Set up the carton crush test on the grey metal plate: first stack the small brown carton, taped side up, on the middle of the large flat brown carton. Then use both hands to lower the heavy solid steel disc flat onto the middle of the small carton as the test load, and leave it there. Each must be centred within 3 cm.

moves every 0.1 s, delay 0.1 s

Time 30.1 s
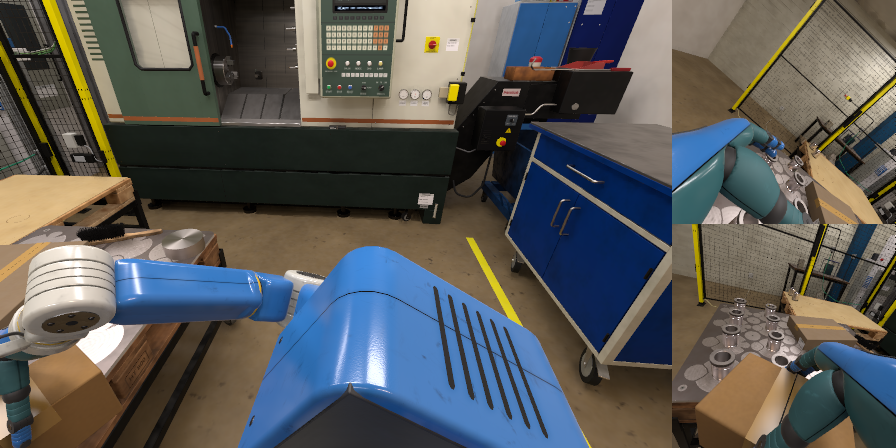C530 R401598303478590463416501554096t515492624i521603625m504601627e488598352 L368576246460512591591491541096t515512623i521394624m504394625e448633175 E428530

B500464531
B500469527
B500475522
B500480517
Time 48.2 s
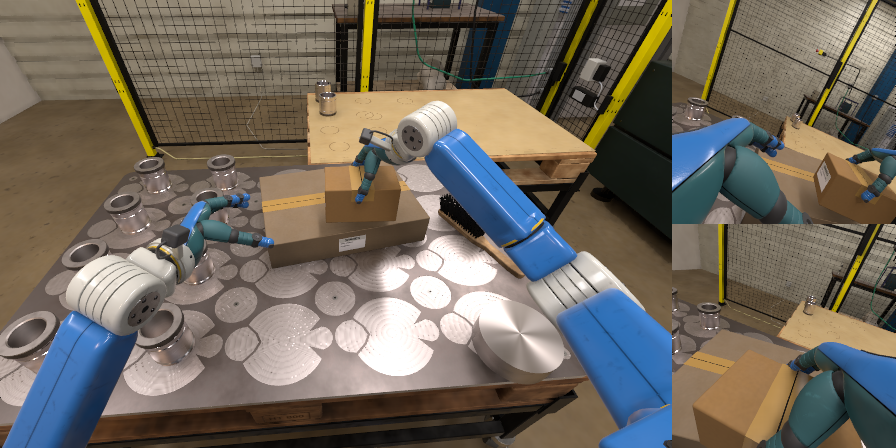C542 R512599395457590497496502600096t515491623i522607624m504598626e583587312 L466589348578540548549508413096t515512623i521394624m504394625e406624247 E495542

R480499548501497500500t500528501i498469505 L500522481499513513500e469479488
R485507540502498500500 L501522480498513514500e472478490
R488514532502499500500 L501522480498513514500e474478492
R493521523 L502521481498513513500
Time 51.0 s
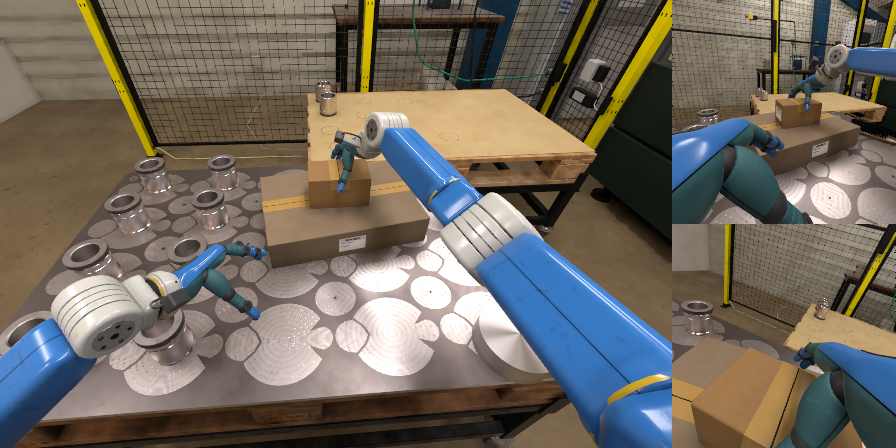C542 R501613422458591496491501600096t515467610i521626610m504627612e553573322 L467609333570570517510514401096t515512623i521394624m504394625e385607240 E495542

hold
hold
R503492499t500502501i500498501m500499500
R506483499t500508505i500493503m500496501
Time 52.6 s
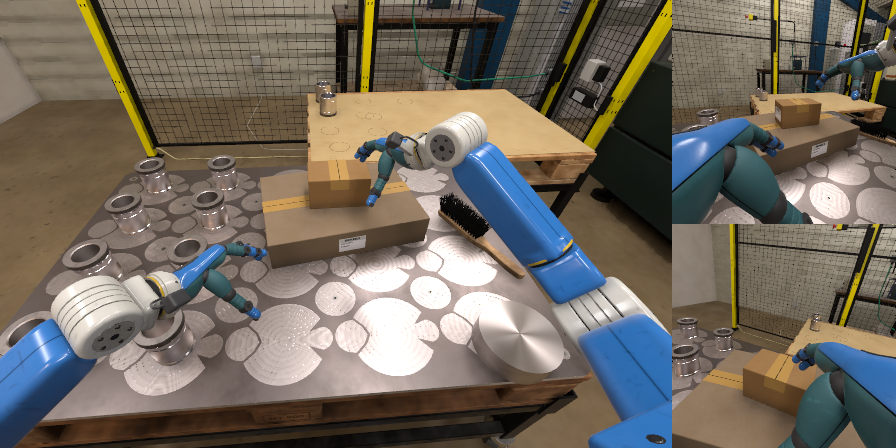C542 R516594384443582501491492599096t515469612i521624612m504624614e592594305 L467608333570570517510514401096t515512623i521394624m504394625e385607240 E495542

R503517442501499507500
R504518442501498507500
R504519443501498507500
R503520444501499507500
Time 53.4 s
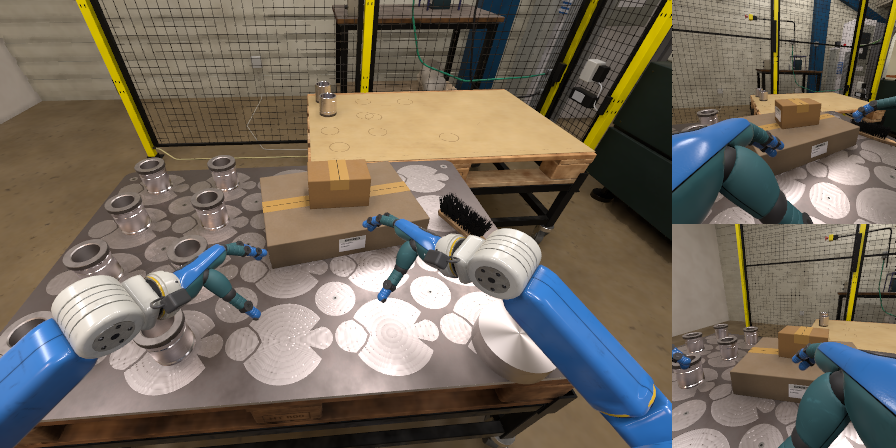C542 R518608342429571503491487599096t515469612i521624612m504624614e607614266 L467608333570570517510514401096t515512623i521394624m504394625e385607240 E495542

R500503486 L500499500
R500500495
hold
hold
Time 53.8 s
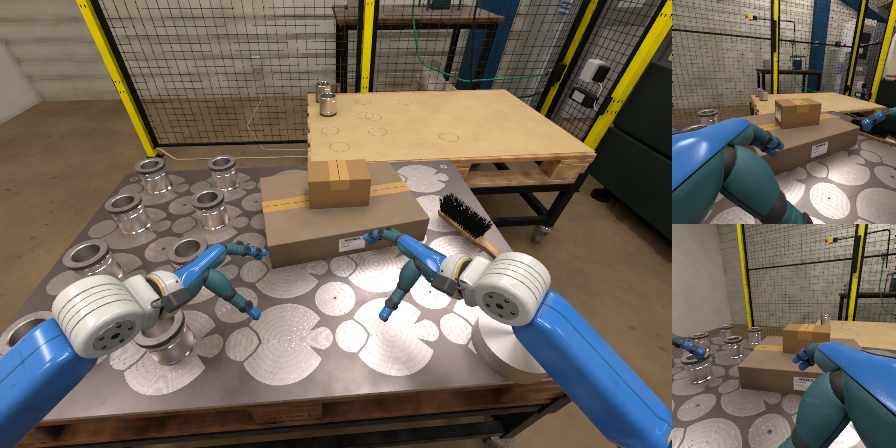C542 R518610337428569503490486599096t515469612i521624612m504624614e609616258 L467608333570570517510514401096t515512623i521394624m504394625e385607240 E495542

hold
hold
hold
R500500500
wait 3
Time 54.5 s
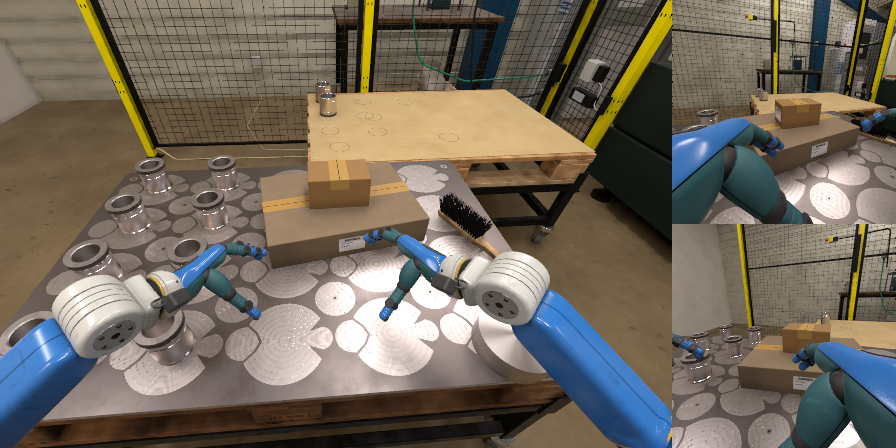C542 R518610337428569503490486599096t515469612i521624612m504624614e609616258 L467609333570570517510514401096t515512623i521394624m504394625e385607240 E495542

Lt500501500i500498500
Lt500507497i500492496m500495498
Lt498514492i500483490m500489493
Lt500519488i500480487m500480487
Lt502517487i500481485m500481486
Lt500511490
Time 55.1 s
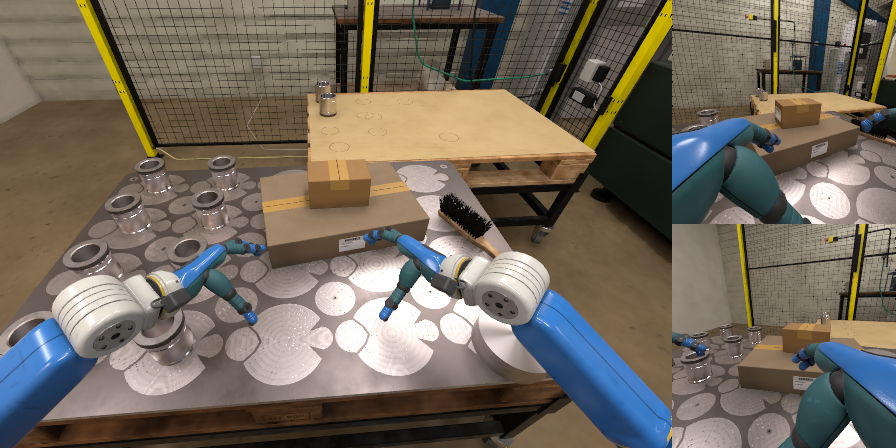C542 R518610337428569503490486599096t515469612i521624612m504624614e609616258 L467609333570570517510514401096t514525616i521381618m504383619e385607240 E495542

Lt501506494m500494494
Lt497502498
Lt500501499m500499499
B500498500
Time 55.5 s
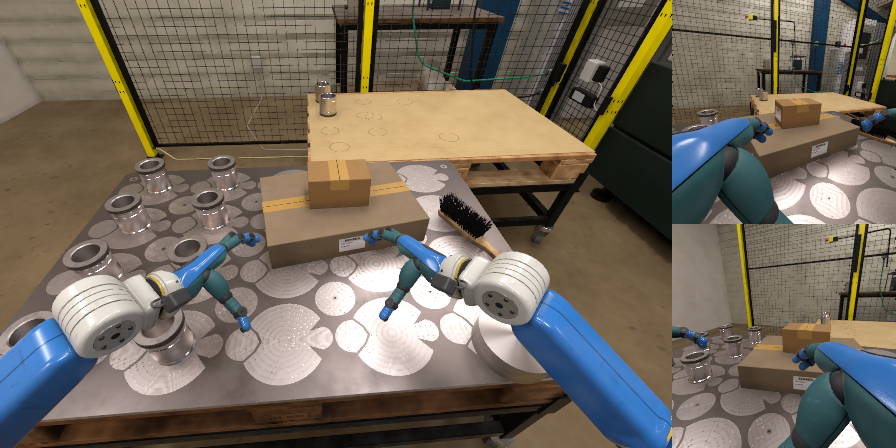C542 R518610337428569503490486599096t515469612i521624612m504624614e609616258 L467609333570570517510514401096t514536607i521370607m504370608e385607240 E495542

B498491500
B496481500
B493471500
B491462500
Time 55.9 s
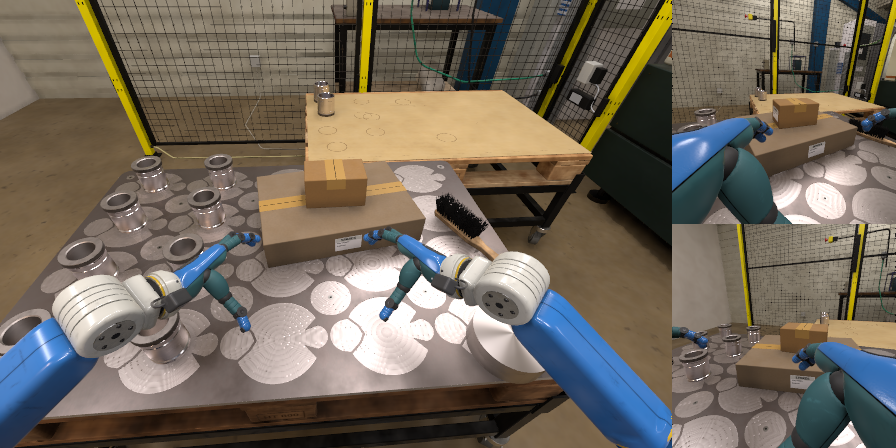C542 R519610337429570503490486599096t515469612i521624612m504624614e611616258 L468609333570569517510514401096t515536606i521370607m504370608e387607240 E495542

R503499499 B489452500
B488446500
B486439501
B485435501
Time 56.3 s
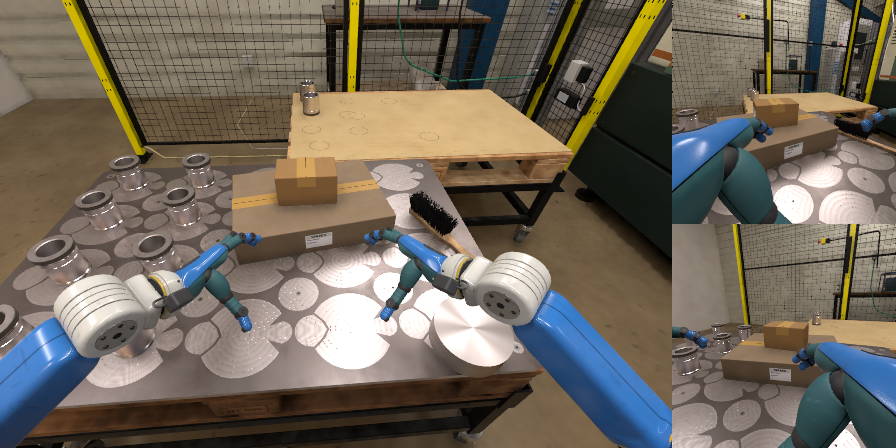C542 R519610337428570503490486599096t515469612i521624612m504624614e607616258 L468609333570570517510514401096t515536606i521370607m504370608e383607241 E495542

B485430500
B484429500
B484430500
B484430500
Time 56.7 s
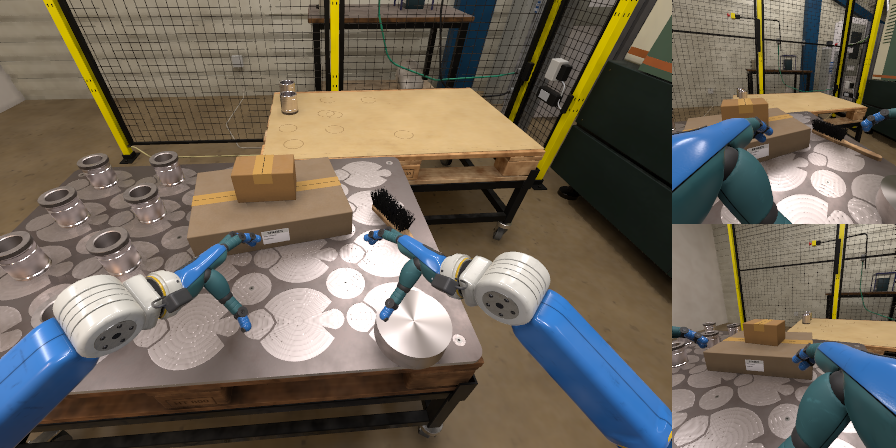C542 R518610337428569503490486599096t515469612i521624612m504624614e605616258 L468609333570570517510514401096t515536606i521370607m504370608e381607241 E495542

B485433500
R500499500 B486437500
B488444500
B489451500
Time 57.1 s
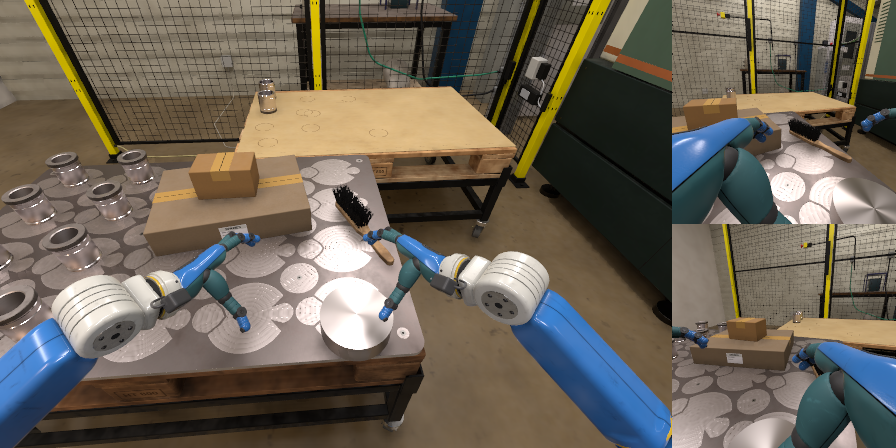C542 R518610337428569503490486599096t515469612i521624612m504624614e605616259 L467608333569570517510514401096t515536606i521370607m504370608e381607241 E495542

B491460500
B493468500
B495478500
B497488500
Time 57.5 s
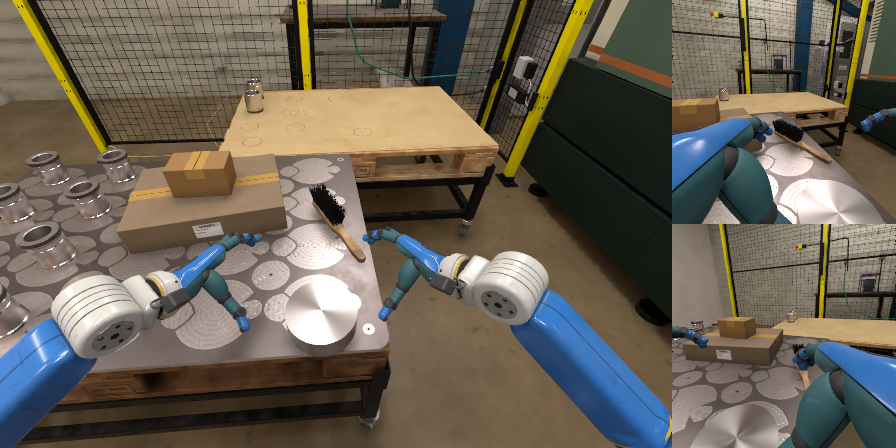C542 R517610337428569503490486599096t515469612i521624612m504624614e606616259 L467608333569570517510514401096t515536606i521370607m504370608e383607240 E495542

hold
hold
hold
hold
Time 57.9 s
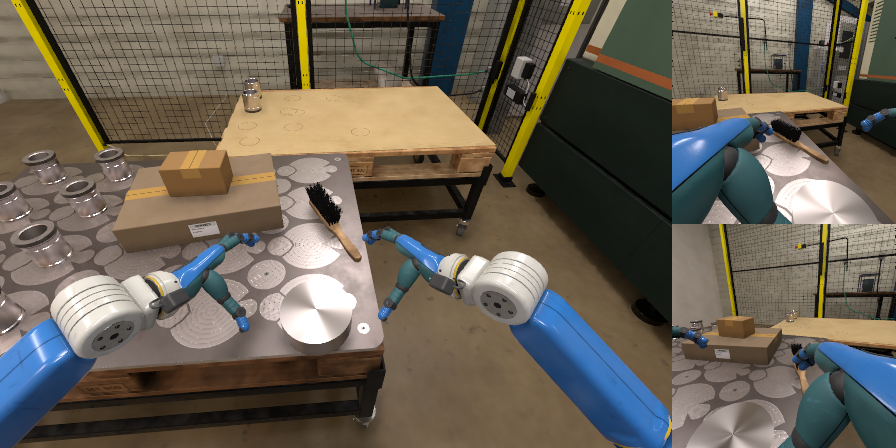C542 R518610337428569503490486599096t515469612i521624612m504624614e608616258 L467609333570570517510514401096t515536606i521370607m504370608e385607240 E495542

hold
R498506500t500498499i500502499m500502499 L503506501t500496504i500505504m500505504
R495515501 L504515503t500494504i500505503m500503501
R490528504499500500500i500501499 L508528506499500500500t500497503i500504503m500504503
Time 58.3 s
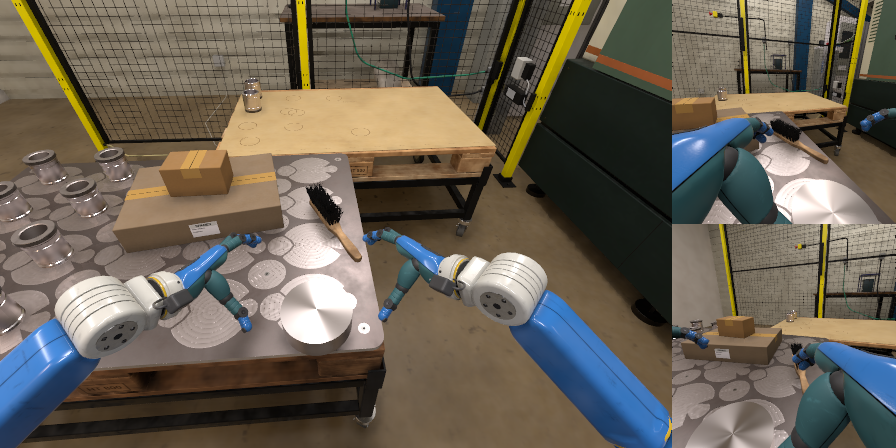C542 R517612337428569503490486599096t515468612i521625612m504625613e608617258 L468610334570570517510514401096t515535608i521373609m504372610e385608240 E495542

R487537506498500500500 L510537507499500500500t500494504i500505503m500503501
R485543507 L512545508498500500500t500484509i500512506m500506503
R486545506498501500500 L512548509t500499500i500501500m500500501
R486543505 L514546508499500500500t500493504i500505503m500503502
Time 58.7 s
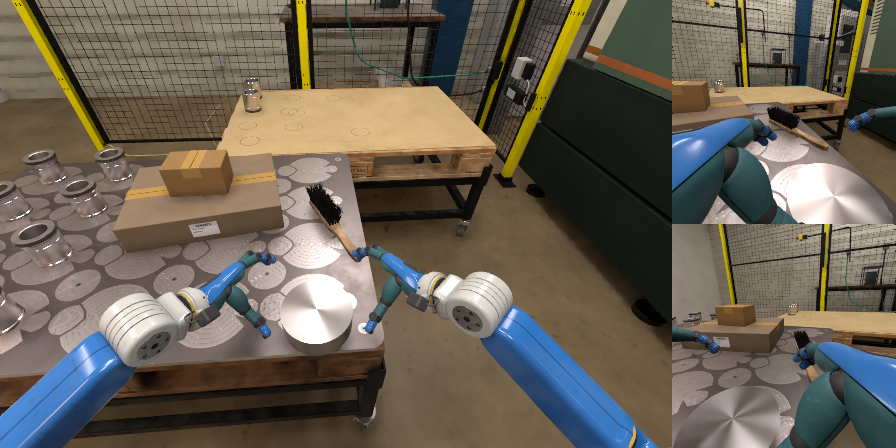C542 R512627339428569501490488599096t515468611i521625611m504626613e603621256 L472626337570570515509512401096t515524615i521382614m504377612e391613239 E495542

R486539504 L515541507t500509495i500492497m500497500
R485533502500500499500 L515535503
R485527500 L514528500
R488520498 L512520498
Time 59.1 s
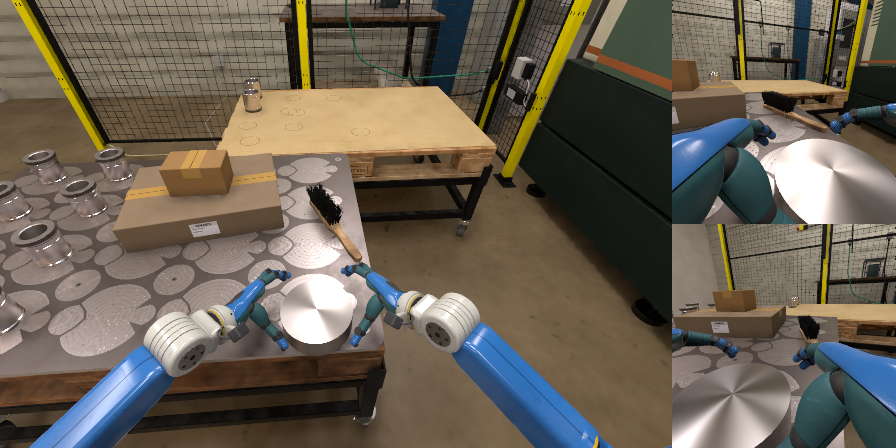C542 R507642341428570500491490599096t515468611i521625611m504626613e597625254 L478642339570570514509511401096t515530612i521375612m504375613e398620239 E495542

R492513498t501504502i500495504m500493505 L509511499t500498502i500508505m500506505
R495506498t501511507i500489509m500487509 L506505500t500491507i500514510m500513509
R495501499t500513508i500489509m500487509 L504501500t500489507i500513509m500513509
R496498499i500488508m500494504 L504499500499500500500t500491506i500506504m500506504
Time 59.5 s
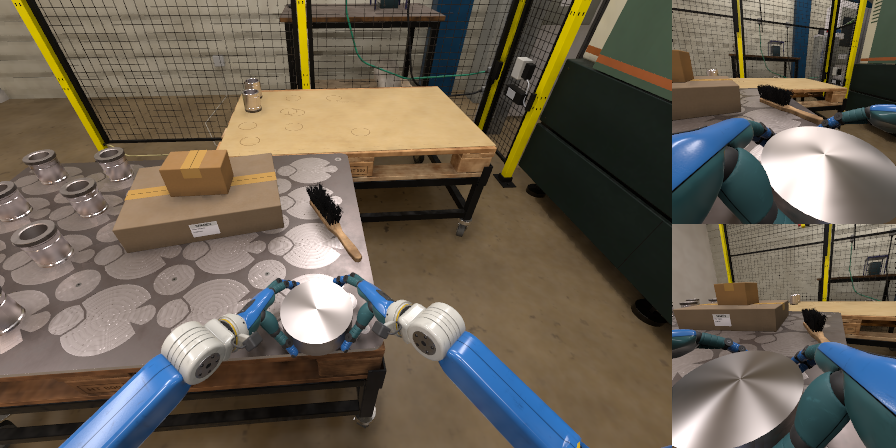C542 R504647341429570501491490599096t515474615i521619617m504617619e593627253 L481647339570570515509511401096t515526615i521384618m504382619e402623239 E495542

R496498499t500502502m500495503 L505498500t501498502m500505503
R497498498t501498498i500494502m500499500 L505499498500500500500t501495502i500513505m500504501
R498499495i501495501 L504499495t503480507i500523507m500510501
R498499489t502500499 L504498490t504466509i500532507m500513500
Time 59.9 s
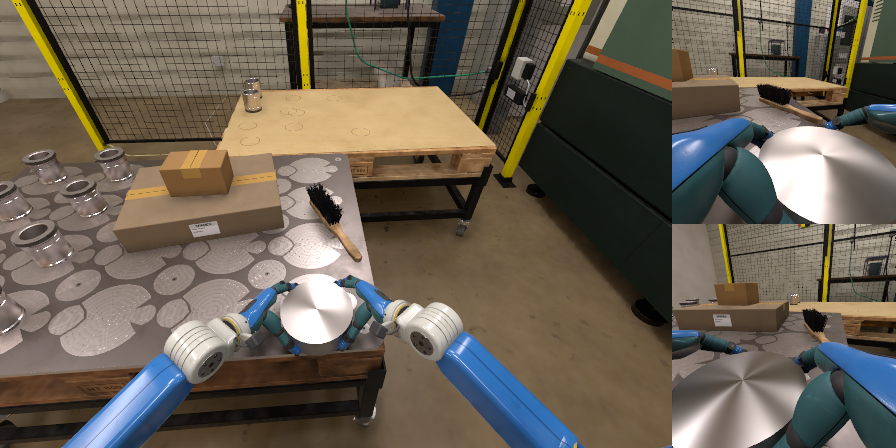C542 R503647341429570501491489599096t514475617i520613621m504612623e592628253 L482647339570570514510510401096t513525617i520385619m504389623e403623239 E495542

R499499484i501495502 L505498486m500511501
R501498481t500501500i501492503m500499499 L506499481t504463507i501537509m500515503
R501497479t500502501i501489505m500498500 L507499478t503465507
R501497479t500503501i501488505 L506498479t502465507m501514503
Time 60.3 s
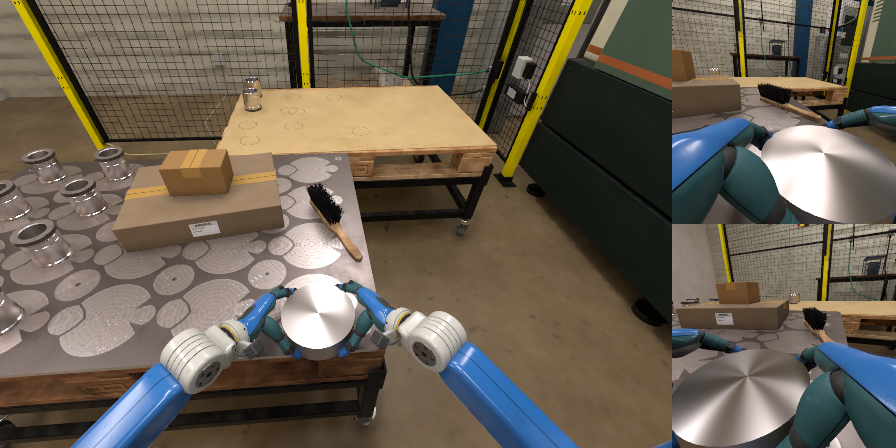C542 R504647336429570501492490599096t515476616i519617618m504612621e593628248 L482647335569570515511511401096t515520619i519386620m503394623e404624235 E495542

R499498481i502488505m500498501 L506498481t500470506i502533508m502510502
R499498484t501503502 L507499484t503479505i502525506m501504501
R498498488t499504502i502490504 L507500488t501485504i501516505m501501500
R499498492t500501501i501497502m500499500 L505499491t500496501i500506502m500501500
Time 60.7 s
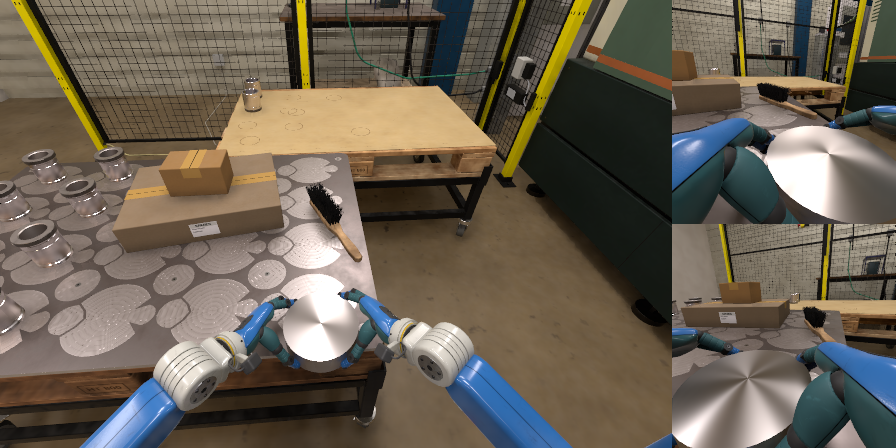C542 R504647331429570501492490599096t514477617i519617618m504612621e594628243 L482646330569571515510510401096t512516620i520390622m503398625e404624230 E495542

R500499495502499501500t502499499i500501499m500501499 L503499494502501500500t500502499i499500500m499500500
R503499498504499501500t502496497i500502498m500503497 L499499497503501500500t498504497i500499499m500499500
R506498500505500500500t503494496i500503497m500505496 L496499499504500500500t501507496i500498498m500497500
R506498502504500500500t499492494i502509492m501512491 L494498500504500500500t503513493i502487489m501478487
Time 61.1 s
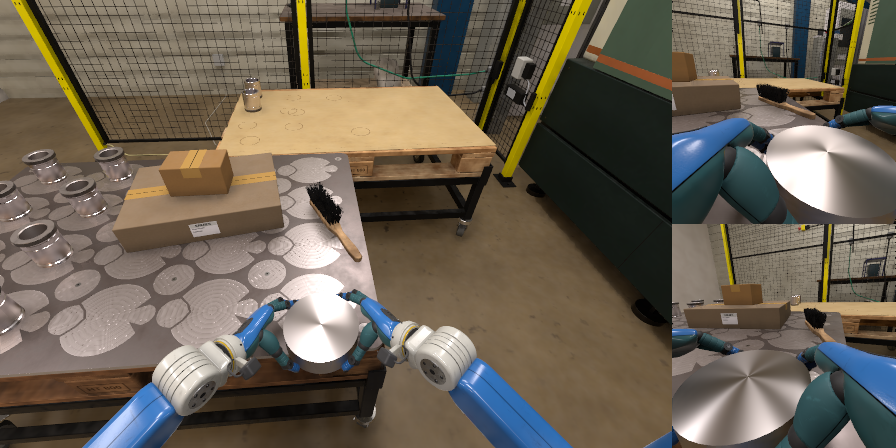C542 R505647330428569501491489599096t515476616i518620616m503614620e595627242 L482646329570570515510512401096t511517619i518386621m502396624e403624229 E495542

R505498503t499494496i502507494m501510493 L495499502t504514491i503485487m501480488
Ri502503497 L497499502502500500500t506509495i502490492
R501499501501500500500 Lt505503498m501494496
Ri501499501m500501500 Lt504500499i500501501m501498499
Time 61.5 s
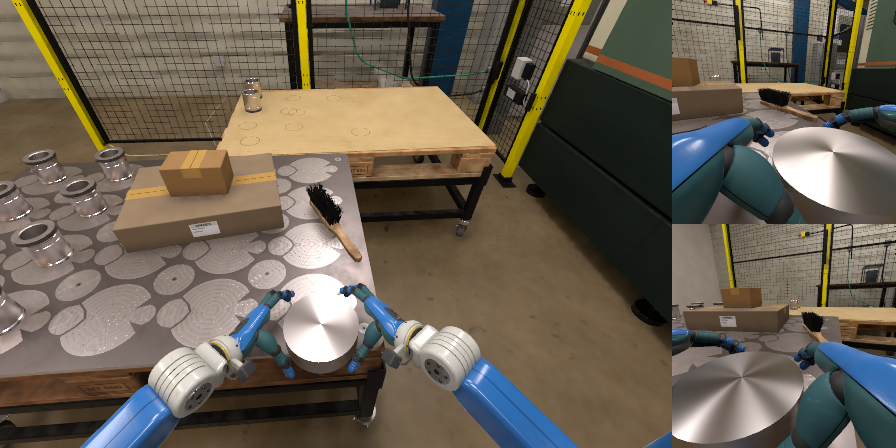C542 R506647331428569504491485599096t515468611i520626610m504625612e597627242 L480646330570570518510516402096t516533613i521373609m503376613e402623228 E495542

Ri501499501 Lt497500498i500501501
L500499499t497500499
Rt501500500
hold
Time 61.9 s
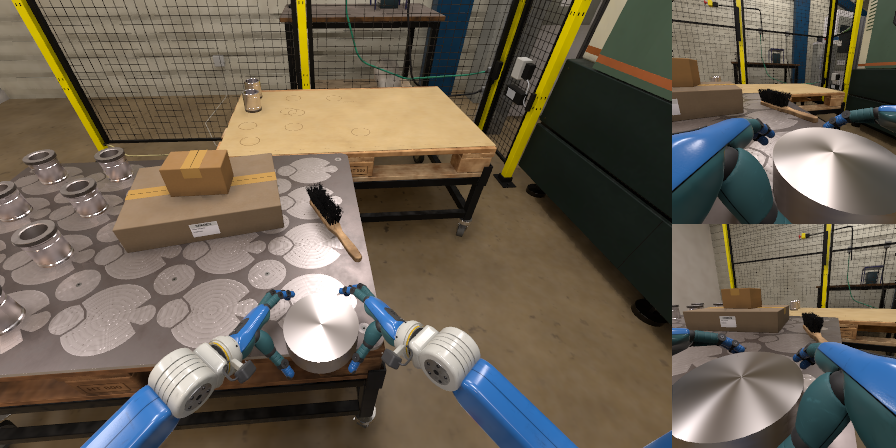C542 R506647332428569504491485598096t515468611i521625611m504626612e597627242 L480646330570569518510516402096t515532611i521374611m504374612e402623228 E495542

L499499499
hold
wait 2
R501499499501500501500t500502501i500499501 L500500499501501500500t500498501i500501500m500501500
R501501498503500502500t500507504i500495503m500498501 L501501498503501499500t500493504i500504502m500503501
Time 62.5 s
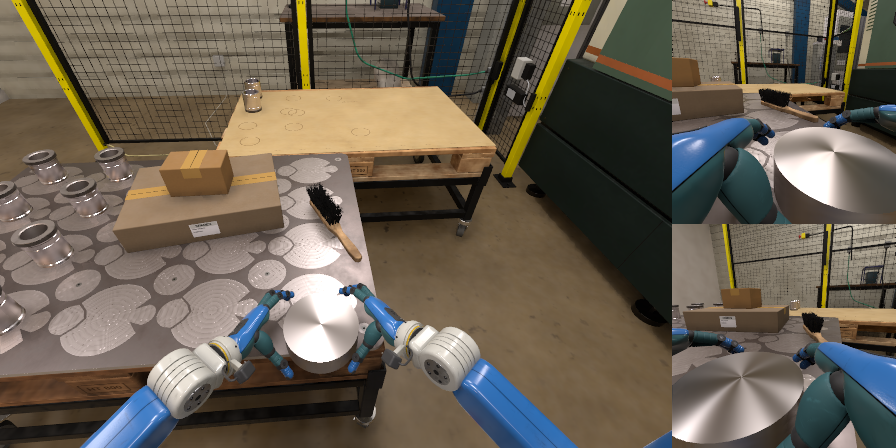C542 R506647332428569504491485598096t515468611i521625611m504626612e597627242 L480647330570569518510516402096t515532611i521374611m504374612e402623228 E495542

R502503497505499503500t500502502i500498501m500499501 L501503497505501498500t500497502i500501501m500501501
R502504496506499504500t500507504i500495502m500497501 L502505496507501497500t500493504i500505503m500503501
R503505495507499505500t500511506i500493504m500495502 L502506495508501497500t500488506i500508504m500505501
R503505495507499505500t500497498i500503499m500501500 L502506495508501496500t500486507i500510505m500506502
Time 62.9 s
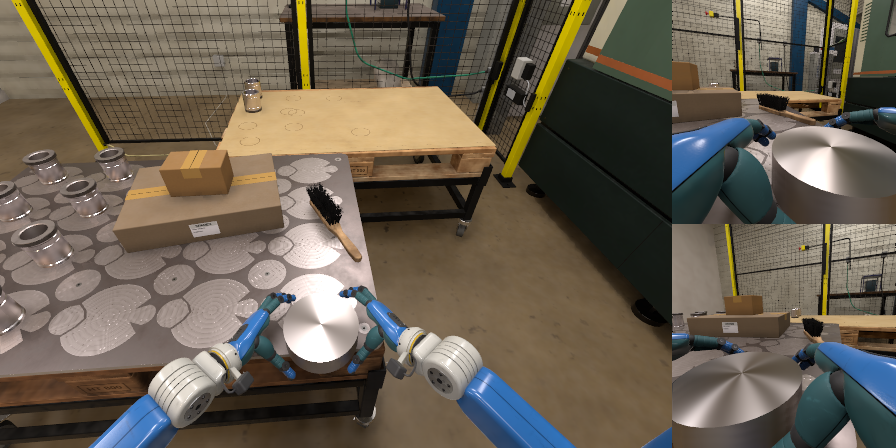C542 R507649331425566508491478597096t515474615i521621613m504624613e598626241 L480648329572566522509523403096t515526615i521378613m504377613e402623226 E495542

R503503496506499504500i500505498m500502500 L502504495507501497500t500507496i500496498m500497500
R502502497504499503500t500496498i500498502m500497504 L501502497505501498500t500508497i500498501m500500503
R501501498502500502500t500507505i500488508m500489508 L502500499t500501501i500494497m500508508
R499499499t500510506i500488508m500488508 L502499500t500493504m500511508
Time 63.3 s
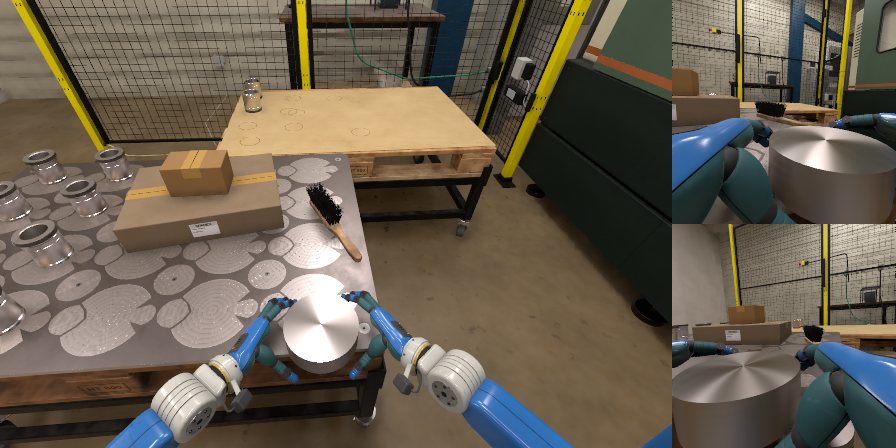C542 R508650330422561511491471595096t515472614i521620615m504622616e602624239 L481650328574561527509531405096t515526616i521380615m504378616e402623223 E495542

Rt500509505i500499501m500488508 Lt500490506m500512508
R497499498t500505503i501503497m500488505 L501499499t500491504m500513504
R496499497t500503502i501503497m500488503 L502499499t500495503i500499500m500513503
R496499498t500504503m500499500 L503499499t500487503i500499500m500499500
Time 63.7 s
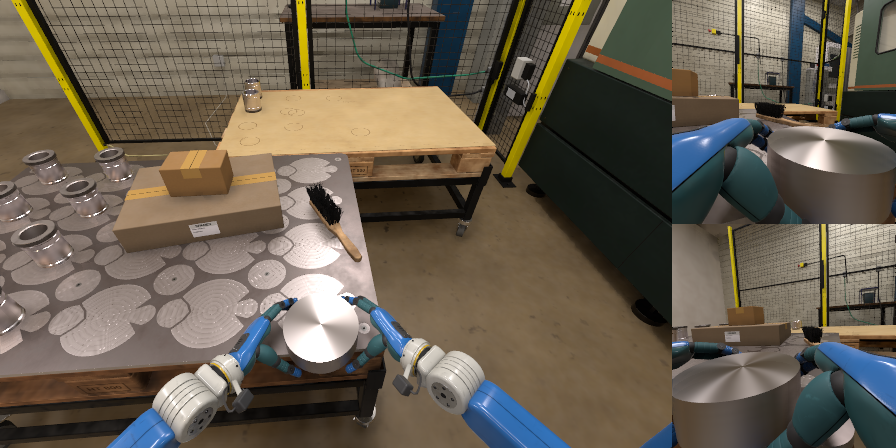C542 R508650330421561512492470595096t515482620i520618617m504609624e601624238 L481650328574561527509531405096t515516622i521377612m504390624e402623223 E495542

R494499497t500510504 L505499499t500488502m500498499
R491499497t500513503m501500500 L508499499
R489498498t500509502m501499500 L510498500t500501500i500505502m501505501
R487498498t502514504i501489505m502491502 L511497500t502487503i500513506m502514503
